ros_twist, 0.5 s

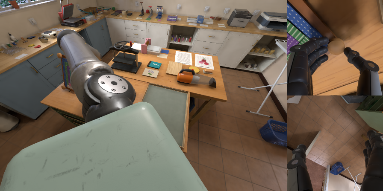R 390 -357 443, 0 0 -100, 0 100 0, 126, tips 0 -75 145, 23 74 147, 0 74 147, -23 74 147. L 52 813 51, 0 -3 -100, -7 100 -3, 34, tips 0 28 145, 23 -22 146, 0 -24 146, -23 -22 146. Base. Head 64 52. Camera 84 69 729, 27 55 -79, 90 -44 0

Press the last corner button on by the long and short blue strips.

right_twist: {linear: {x: 0.000, y: -0.001, z: 0.000}, angular: {x: 0.00, y: 0.00, z: 0.00}}
right_gripper: {position: 0.126}
right_thumb: {thumb_x: 0.000, thumb_y: 0.000, thumb_z: 0.000}
right_index: {index_x: 0.000, index_y: 0.000, index_z: 0.000}
right_middle: {middle_x: 0.000, middle_y: 0.000, middle_z: 0.000}
right_ring: {ring_x: 0.000, ring_y: 0.000, ring_z: 0.000}
left_twist: {linear: {x: -0.003, y: -0.001, z: 0.060}, angular: {x: 0.00, y: 0.00, z: 0.00}}
left_gripper: {position: 0.052}
left_thumb: {thumb_x: 0.000, thumb_y: 0.013, thumb_z: -0.001}
left_index: {index_x: 0.000, index_y: -0.021, index_z: 0.002}
left_middle: {middle_x: 0.000, middle_y: -0.018, middle_z: 0.001}
left_ring: {ring_x: 0.000, ring_y: -0.021, ring_z: 0.002}
cmd_vel: {linear: {x: 0.000, y: 0.000}, angular: {z: 0.000}}
head: {pan: 0.00, tilt: 0.00}
